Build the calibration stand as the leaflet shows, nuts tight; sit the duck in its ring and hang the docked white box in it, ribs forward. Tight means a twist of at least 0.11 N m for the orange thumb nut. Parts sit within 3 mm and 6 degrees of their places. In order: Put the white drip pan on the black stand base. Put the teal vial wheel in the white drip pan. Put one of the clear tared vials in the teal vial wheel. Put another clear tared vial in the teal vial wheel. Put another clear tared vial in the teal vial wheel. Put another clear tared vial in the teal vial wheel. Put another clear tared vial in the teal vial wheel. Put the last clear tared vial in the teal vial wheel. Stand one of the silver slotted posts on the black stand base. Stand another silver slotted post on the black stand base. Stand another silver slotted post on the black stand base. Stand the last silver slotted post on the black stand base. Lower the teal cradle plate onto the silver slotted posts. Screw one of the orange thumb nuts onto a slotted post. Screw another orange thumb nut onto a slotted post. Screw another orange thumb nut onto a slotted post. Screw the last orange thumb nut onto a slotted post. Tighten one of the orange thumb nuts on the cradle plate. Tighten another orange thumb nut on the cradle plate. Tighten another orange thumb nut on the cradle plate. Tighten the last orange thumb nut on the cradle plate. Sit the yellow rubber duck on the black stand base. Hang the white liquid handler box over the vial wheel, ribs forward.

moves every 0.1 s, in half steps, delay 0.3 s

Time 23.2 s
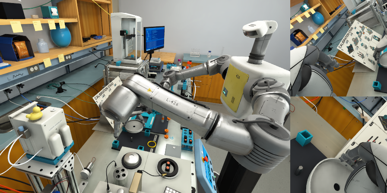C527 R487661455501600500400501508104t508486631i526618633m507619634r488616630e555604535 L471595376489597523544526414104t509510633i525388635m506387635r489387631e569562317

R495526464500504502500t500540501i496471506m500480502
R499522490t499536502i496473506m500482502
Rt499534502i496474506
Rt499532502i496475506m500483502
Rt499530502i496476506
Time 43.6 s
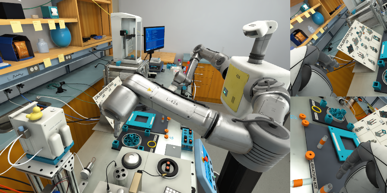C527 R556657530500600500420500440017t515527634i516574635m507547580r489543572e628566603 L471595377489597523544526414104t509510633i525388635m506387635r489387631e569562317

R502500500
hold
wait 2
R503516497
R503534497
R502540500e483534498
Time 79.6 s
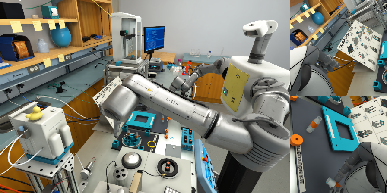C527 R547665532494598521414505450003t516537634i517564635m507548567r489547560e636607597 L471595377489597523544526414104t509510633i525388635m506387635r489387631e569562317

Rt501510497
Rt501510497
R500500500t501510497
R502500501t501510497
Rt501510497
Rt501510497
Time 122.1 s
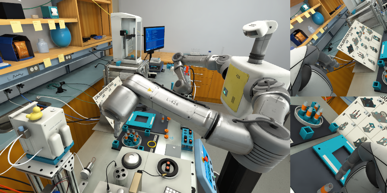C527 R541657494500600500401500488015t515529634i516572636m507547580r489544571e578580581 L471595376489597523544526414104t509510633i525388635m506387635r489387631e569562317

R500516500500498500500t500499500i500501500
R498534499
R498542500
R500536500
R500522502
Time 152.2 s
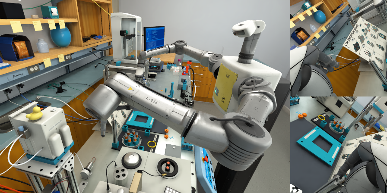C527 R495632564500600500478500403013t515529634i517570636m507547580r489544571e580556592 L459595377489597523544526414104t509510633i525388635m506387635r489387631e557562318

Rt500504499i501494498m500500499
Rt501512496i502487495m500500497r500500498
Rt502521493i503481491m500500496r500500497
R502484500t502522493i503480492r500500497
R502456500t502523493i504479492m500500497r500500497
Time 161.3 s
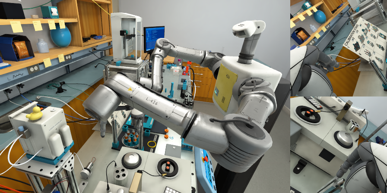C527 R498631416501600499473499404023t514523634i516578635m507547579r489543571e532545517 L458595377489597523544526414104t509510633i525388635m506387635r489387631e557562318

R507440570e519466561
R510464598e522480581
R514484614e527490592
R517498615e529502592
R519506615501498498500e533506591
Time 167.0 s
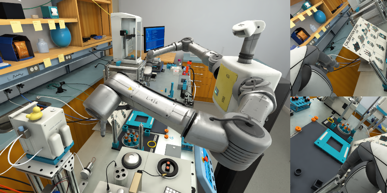C527 R513633574500600500477500403014t515530634i516573635m507547580r489543571e596550598 L459595377489597523544526414104t509510633i525388635m506387635r489387631e557562318

Rt500504500i500496500
Rt500504500i500495500
R502484500t500504499i500495499
R502458501t501512496i502488496m500500497r500500497
R497442488t502520493i504481493e501478496
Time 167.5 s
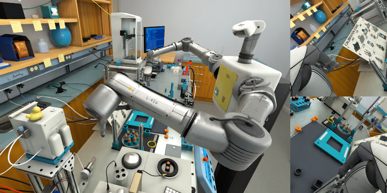C527 R513633574500600500477500403007t516535634i516569636m507547580r489543571e596550598 L458595377489597523544526414104t509510633i525388635m506387635r489387631e557562318

R489440464t502521492i504481492m500500496r500500497e490478492
R479454431t502521492i503480492m500500497r500500497e474486488
R468474407t502521493m500500497r500500497e459494484
R463492392t502520493m500500497r500500497e445500479
R460502388t502521493m500500497r500501497e440504476
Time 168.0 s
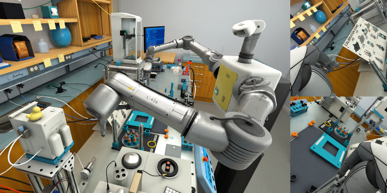C527 R511622570500600500477500403004t516537634i518567635m507547576r489543568e597546598 L459595378489597523544526414104t509510633i525388635m506387635r489387631e557562318

R462504388t502521493m500500497r500501497e437506472
R462504390t502521493m500500497r500501497e434502467
R463502392499502502500t502521493m500500497r500501498
R462498390t502521493m500501497
R462494390t502521493r500502499
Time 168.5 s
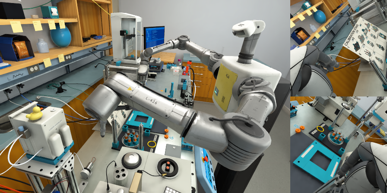C527 R500621543501600500477501403004t516537634i518567635m507547571r489544563e585546593 L458595377489597523544526414104t509510633i525388635m506387635r489387631e557562318

R460492388t503521493e427500446
R460490388500502502500t503521492e427492438
R458486389t503521492e428494434
R461484392t503521492e431496431
R463482392t503521493e434498428
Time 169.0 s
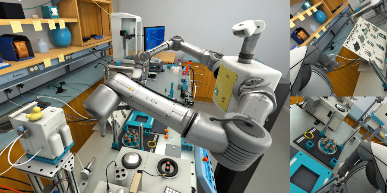C527 R490621515501600500476500403005t516537634i517567635m507548568r489547561e568546582 L458595377489597523544526414104t509510633i525388635m506387635r489387631e557562318

R463484394499502502500t503521493e437498423
R461488394t503521493e438502417
R460492397t503521492e441508414
R461494401t503521492e445514413
R469506419t503521492e456516424
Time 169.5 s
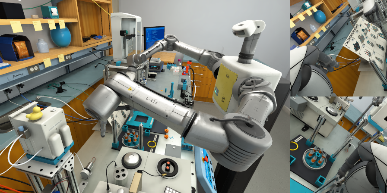C527 R479617486501600500475501403005t516537634i517567635m507548568r489547560e552543564 L458595377489597523544526414104t509510633i525388635m506387635r489387631e557562318

R480522445t503521492e467524444
R491526471500502502500t503521492
Rt503521493
Rt503521493
R503498503499500502500t503521492
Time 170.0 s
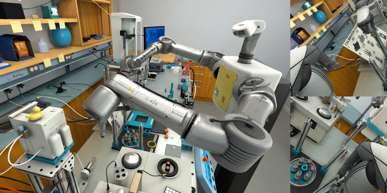C527 R471620465501600501475501403005t516537634i517567635m507548568r489547560e540545546 L458595377489597523544526414104t509510633i525388635m506387635r489387631e557562318

hold
R502498501
hold
hold
R503496505
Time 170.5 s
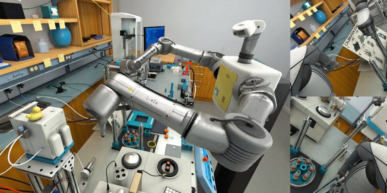C527 R470621465500600500474500403005t516537634i517567635m507548568r489547560e539546544 L459595377489597523544526414104t509510633i525388635m506387635r489387631e557562318

hold
hold
R505498503
hold
hold
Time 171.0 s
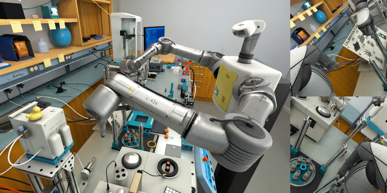C527 R470621465500600500474500403005t516537634i517567635m507548568r489547560e539546545 L458595377489597523544526414104t509510633i525388635m506387635r489387631e557562318

R503502503500502500500
R505506503500504500500
R507510502500504500500
R504510501500504500500
R504510501
R502508500
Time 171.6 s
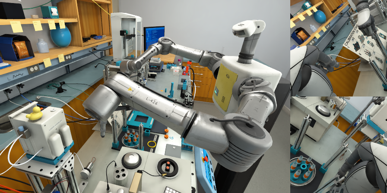C527 R470622465500600500473500404005t516537634i517567635m507548568r489547560e539546545 L458595377489597523544526414104t509510633i525388635m506387635r489387631e557562318

hold
hold
hold
R502510501
R502524501498500500500
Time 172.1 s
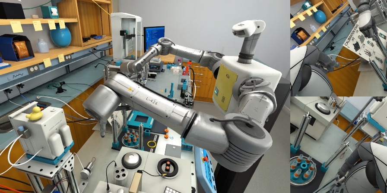C527 R470625465500600501472501404005t516537634i517567635m507548568r489547560e539547545 L458595377489597523544526414104t509510633i525388635m506387635r489387631e557562318

R501534504
R501530504
R503518503
hold
hold
R503498503t503516495i502485495
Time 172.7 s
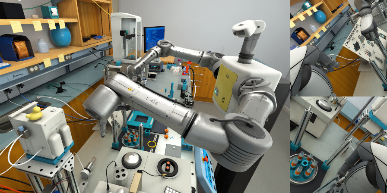C527 R470631465500600500472500404005t516537634i517567635m507548568r489547560e538551544 L458595377489597523544526414104t509510633i525388635m506387635r489387631e557562318

Rt501505499i500495499
Rt500499500i500501500
hold
hold
Rt500499500i500501500
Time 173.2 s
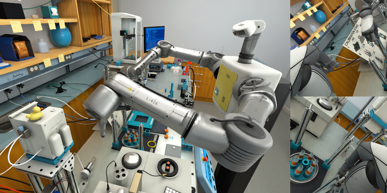C527 R470632465500600500472500404005t516536634i517567635m507548568r489547560e538552545 L459595377489597523544526414104t509510633i525388635m506387635r489387631e557562318

Rt500497500i500503500
Rt499491500i500507500m500499503r500499503
Rt498490500i499509500m500499507r500499506
Ri499506500m500498508r500499506
Ri499501500m500500507r500499505
Rm500500505r500498504
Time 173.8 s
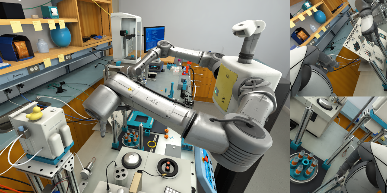C527 R470632465500600500472500404016t515529634i517574635m507547570r489546562e538552545 L458595377489597523544526414104t509510633i525388635m506387635r489387631e557562318

R504494501i500499500r500498504
R505470503e501486496
R506442507r500500501e504474501
R510428522e512470516
R517432541e520474532
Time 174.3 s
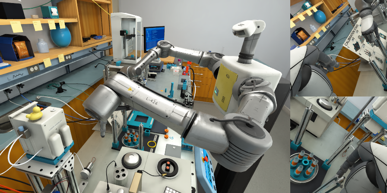C527 R470631465500600500472500404022t514524634i516578635m507546579r489543571e538552545 L458595377489597523544526414104t509510633i525388635m506387635r489387631e557562318

R523452575e532482554
R530474602e540492568
R533492615e546504575
R533502615500498498500e545514571
R533506613e546518567
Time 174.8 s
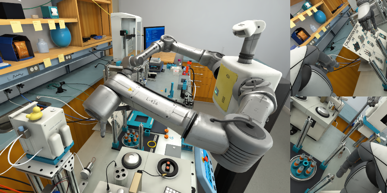C527 R473616476499600500471500404022t514524634i516578635m507546580r489543571e544543552 L459595377489597524544526414104t509510633i525388635m506387635r489387631e557562318

R533510613501498498500e546516561
R532508612e547514554
R530504612500496500500e546516550
R531504614e547514546
R530502618
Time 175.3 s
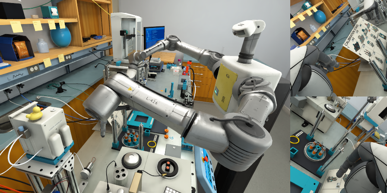C527 R481617505500600500473500404022t514524634i516578635m507546580r489543571e558544572 L458595377489597523544526414104t509510633i525388635m506387635r489387631e557562318

R529500616501498498500
R529496616
R529494614e533506525
R529494614502498500500e532502521
R529494614e527506518
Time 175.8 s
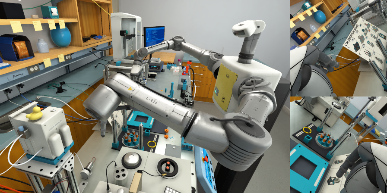C527 R488618534499600499475499403022t514524634i516578635m507546580r489543571e572546585 L459595377489597523544526414104t509510633i525388635m506387635r489387631e557562318

R529494614500498498500e522510515
R528498613500498498500e515510511
R526506603
R519520576502498500500
R514530546
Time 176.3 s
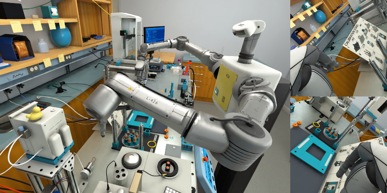C527 R495616563500600499476499403022t514524634i516578635m507546580r489543571e583547592 L459595377489597523544526414104t509510633i525388635m506387635r489387631e557562318

R509522518
hold
hold
R503498497
hold
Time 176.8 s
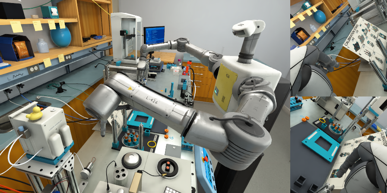C527 R499621578500600499477499403022t514524634i516578635m507546580r489543571e585551594 L458595377489597523544526414104t509510633i525388635m506387635r489387631e557562318

hold
R501500498
R501500496
hold
hold
hold
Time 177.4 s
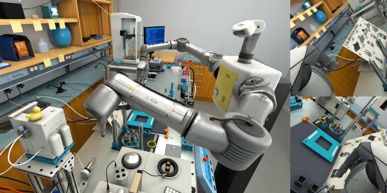C527 R499621577500600500477500403022t514524634i516578635m507546580r489543571e585551594 L458595377489597523544526414104t509510633i525388635m506387635r489387631e557562318

R502522500
R500544500
R500556500
R502548500
R504528499
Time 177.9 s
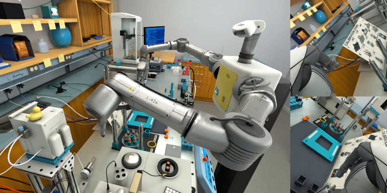C527 R499624577500600500477500403022t514524634i516578635m507546580r489543571e585551594 L459595377489597523544526414104t509510633i525388635m506387635r489387631e557562318

hold
hold
hold
hold
hold
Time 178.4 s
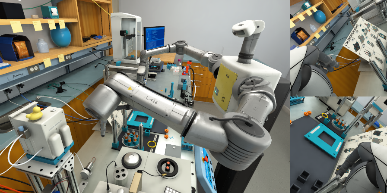C527 R498633577500600500477500403022t514524634i516578635m507546580r489543571e583556594 L458595377489597523544526414104t509510633i525388635m506387635r489387631e557562318

Rt501504500i500497500
Rt501506500i500495500
Ri500495500
Rt501505500i500495500
Rt501504500i500495500
Rt501504500i500495500
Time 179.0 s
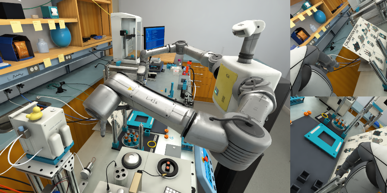C527 R498633577500600500477500403018t515527634i516575635m507546580r489543571e583556594 L458595377489597523544526414104t509510633i525388635m506387635r489387631e557562318

Rt501504500i500495500
Rt501504500i501495500
Rt500501500i500498500
Rt500508497i501491497m500501499r500500499
Rt501516495i502483494m500500497r500500497
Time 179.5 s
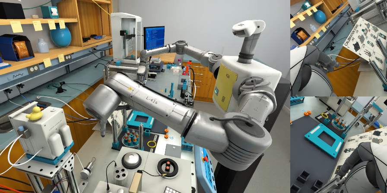C527 R498633577500600500477500403008t516533634i517568636m507546580r489543571e583556594 L458595377489597523544526414104t509510633i525388635m506387635r489387631e557562318

Rt502522492i503480492m500500496r500500497
R502484500t502521493r500500497e490492494
R500458498t502522492i504480492m500500497r500500497e492482494
R501440487t502521493m500500497r500500497e499476496
R505440464t502521493m500500497r500500497e506476499
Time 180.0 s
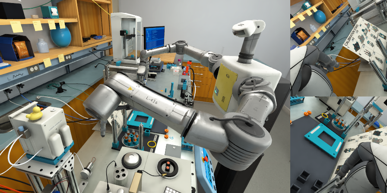C527 R498633577500600500477500403005t516535634i517565635m507547577r489543569e583556594 L458595377489597523544526414104t509510633i525388635m506387635r489387631e557562318

R511456435t502521493m500500497r500501497e506476499
R513478410t502521492m500500497r500501497
R514498391t502521492m500500497
R514512385500502500500t502521493m500501497r500501498
R514514385t503521493e479494489
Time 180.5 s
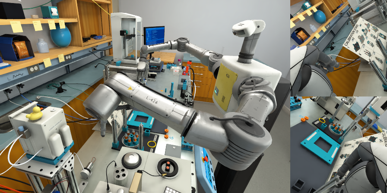C527 R499621571500600500477500403005t516535634i519565635m507547572r489544564e586549594 L459595377489597523544526414104t509510633i525388635m506387635r489387631e557562318

R515510387t503521493m500501499r500501499e476490485
R515500387t503521493r499502499e473492484
R517496388t503521493e471492483
R516492391e464492478
R512490390498502500500e458488473
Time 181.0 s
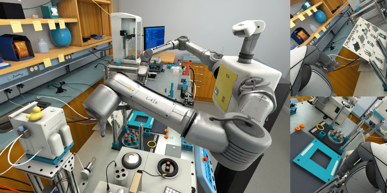C527 R501623543500600501477501403005t516535634i519565635m507548568r489545561e584546592 L458595377489597523544526414104t509510633i525388635m506387635r489387631e557562318

R510488390e455486468
R510484390e451484463
R512482390e450480459
R513478389
R515480389
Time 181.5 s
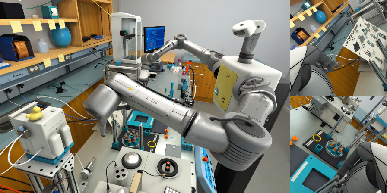C527 R504622514501600501476501403006t516535634i519565635m507548568r488547560e576543587 L458595377489597523544526414104t509510633i525388635m506387635r489387631e557562318

R515482387
R513484387499502502500e442478434
R509488388e443476428
R507490389e441484422
R506494393e446492423
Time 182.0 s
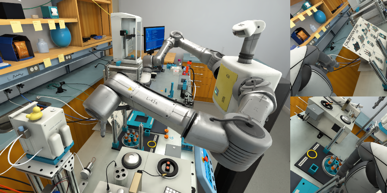C527 R507618485501600501476501403006t516535634i519565635m507548568r488547560e563537575 L459595377489597523544526414104t509510633i525388635m506387635r489387631e557562318

R507506412
R507524445
R506526476
R505516495
hold
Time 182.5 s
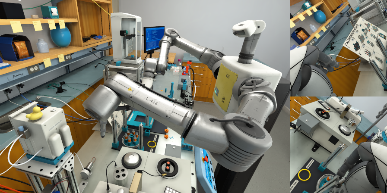C527 R508616458500600501475501403006t516535634i519565635m507548568r488547560e549533556 L458595377489597523544526414104t509510633i525388635m506387635r489387631e557562318

R503498503
Rt505521493
R502500500500502500500t505521493
R501506498500504500500t505521493
R500512498500506500500t506521493
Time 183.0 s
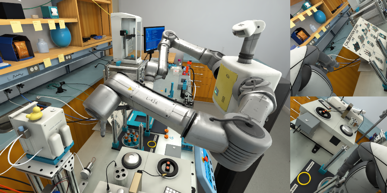C527 R509620454500600500475500403006t516535634i519565635m507548568r488547560e547536553 L458595377489597523544526414104t509510633i525388635m506387635r489387631e557562318

R500512498500506500500t506521493
R502510500500506500500t506521493
R504510499t506521493
R504510501t506522493
R504510501t506522493
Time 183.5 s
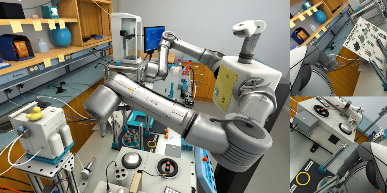C527 R508622453500600500471500404006t516535634i519565635m507548568r488547560e546538553 L458595377489597523544526414104t509510633i525388635m506387635r489387631e557562318

R502508501t506521492
Rt506521492
Rt506521492
R505498503t507521493
Rt507521493
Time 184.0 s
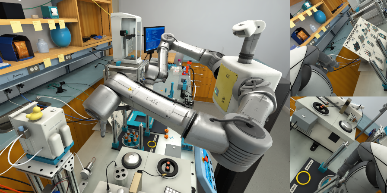C527 R508625453500600501470501405005t516536634i519566635m507548568r488547560e545540553 L458595377489597523544526414104t509510633i525388635m506387635r489387631e557562318

R503504503t507521493
R503518505498500500500t507521492
R503528505496500501500t507521492
R501532506t507521492e495528505
R501526506t507521493e494522500
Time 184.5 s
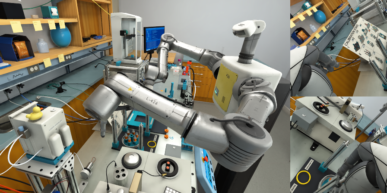C527 R508626453500600500470500405005t516536634i519566635m507548568r488547560e545541553 L459595377489597523544526414104t509510633i525388635m506387635r489387631e557562318

R503514503499500502500t507520493e495516497
Rt507520493
Rt507520493
Rt508520493
Rt504510497i500489497
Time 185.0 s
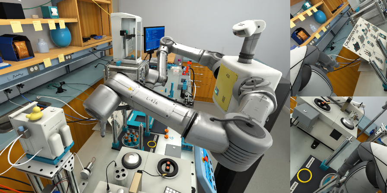C527 R508632454499600498470498405005t516536634i519566635m507548568r488547560e544547555 L459595377489597523544526414104t509510633i525388635m506387635r489387631e557562318

Rt500501500i500499500
Rt500499500i500501500
hold
Ri500501500
Rt500499500
Rt499496500i500505500m500500501
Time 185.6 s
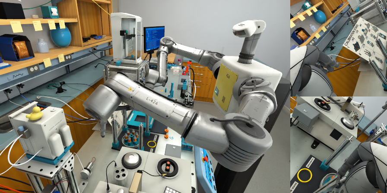C527 R508632454499600498470498405008t516534634i518568636m507548568r488547560e544547555 L459595377489597523544526414104t509510633i525388635m506387635r489387631e557562318

Rt498491500i499508500m500499506r500498505
Rt499491500i499508500r501497507
Rm500500507r501497507
Rm499500506r500499506
Ri499500499m499500505
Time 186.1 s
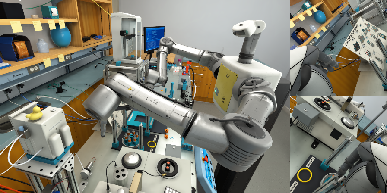C527 R508632454499600498470498405015t515529634i518573636m507548570r488546561e544547555 L458595377489597523544526414104t509510633i525388635m506387635r489387631e557562318

R504484501r500500503
R504460501i499500500
R499442511m500500501
R492438525
R489452530
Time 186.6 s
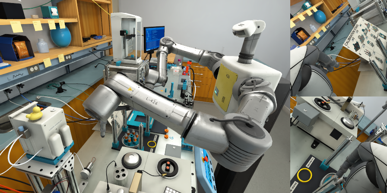C527 R508631454499600498470498405023t514523634i517577635m506547579r489544571e544547555 L458595377489597523544526414104t509510633i525388635m506387635r489387631e557562318

R494476518
hold
hold
hold
R504498501500498500500
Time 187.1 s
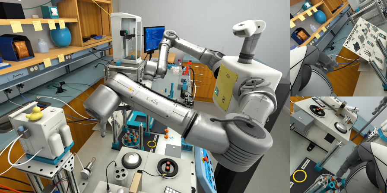C527 R506619458499600498470498405023t514523634i516578636m506547580r489544571e549535557 L459595377489597523544526414104t509510633i525388635m506387635r489387631e557562318

hold
R505498503500500500500t499497501i501505501m500500505
Rt498487502i501514502m499504523
Rt496476501i503525501m498528546
Rt496473498i507526498m499554546
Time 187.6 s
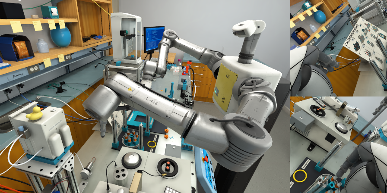C527 R505619458499600498471498404023t514523634i516578636m506547580r489544571e549535556 L458595377489597523544526414104t509510633i525388635m506387635r489387631e557562318

Rt497480497i506517497m500556526
Ri505507498m502534506
Rm502516500
hold
R500502508t501504500i501502499m500496500
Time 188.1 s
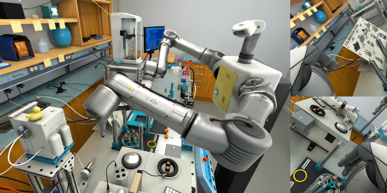C527 R505620458499600498470498405093t509493634i523608636m505597635r489544571e549535556 L458595377489597523544526414104t509510633i525388635m506387635r489387631e557562318

R484512541500498500500t501507501i501499499m500490500
R466526579t501509500i501496499m500488500
R465540598500496500500t502510500i500495498m500495500e517532541
R474550601502496500500t501505500i500495498m500495500
R487554598502496500500t501505500m500495500
